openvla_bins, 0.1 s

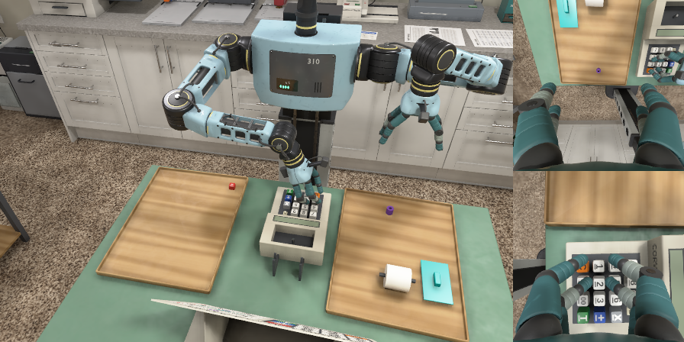R 167 73 1192, 44 74 51, -24 64 -73, 27, tips 19 -22 132, 19 21 131, -19 17 130, -19 -17 129. L 381 -81 998, 4 75 66, -97 -13 20, 112, tips 19 66 131, 19 -66 131, -19 -66 131, -19 66 131. Base. Camera 909, -4 -75 -66

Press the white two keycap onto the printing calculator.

128 128 128 128 128 128 62 128 128 128 128 128 128 128 128 128 128 127 128 128 128 128 128 128 128 255 128 128 128 128 128 128 128 128 128 128 128 128 128 128 128
